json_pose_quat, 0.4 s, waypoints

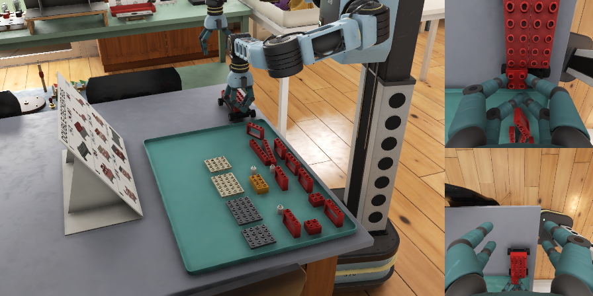R 459 -282 921, 0 1 -100, -98 -21 0, 80, tips 19 -48 131, 19 48 131, -19 48 131, -19 -48 131. L 408 31 819, 0 -1 -100, -98 -21 0, 19, tips 19 14 131, 19 -21 131, -19 2 128, -19 7 133. Base. Camera 574 1417 1510, -6 -85 -52, -100 9 -3
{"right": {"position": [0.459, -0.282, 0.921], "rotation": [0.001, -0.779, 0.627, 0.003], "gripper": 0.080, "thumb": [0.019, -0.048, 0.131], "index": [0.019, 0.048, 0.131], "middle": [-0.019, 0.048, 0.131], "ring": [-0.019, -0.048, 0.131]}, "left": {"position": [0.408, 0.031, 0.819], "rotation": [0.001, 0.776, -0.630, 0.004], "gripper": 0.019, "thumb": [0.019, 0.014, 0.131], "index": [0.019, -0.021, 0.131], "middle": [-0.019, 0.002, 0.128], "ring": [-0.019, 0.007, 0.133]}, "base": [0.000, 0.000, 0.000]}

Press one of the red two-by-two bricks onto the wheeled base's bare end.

{"right": {"position": [0.459, -0.282, 0.920], "rotation": [0.000, -0.779, 0.627, 0.002], "index": [0.019, 0.049, 0.131], "middle": [-0.019, 0.049, 0.131], "ring": [-0.019, -0.049, 0.131]}, "left": {"position": [0.408, 0.031, 0.815], "rotation": [-0.002, 0.776, -0.631, 0.005], "gripper": 0.004, "thumb": [0.019, -0.004, 0.122], "index": [0.019, 0.008, 0.118], "middle": [-0.019, 0.020, 0.116], "ring": [-0.019, -0.022, 0.114]}}
